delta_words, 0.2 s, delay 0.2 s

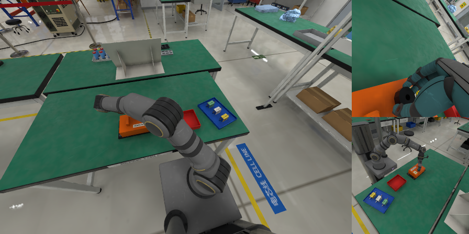R -228 544 409, 0 100 0, 69 0 72, 26, tips 13 19 105, 18 57 106, 3 58 106. Base. Head -14 54. Camera 622, 0 81 58, 100 0 0

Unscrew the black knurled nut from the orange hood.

R left 1 near 3 tipnear 1 ccw 55 close 18t502528490i499481494m501490496 B500500500 E500500
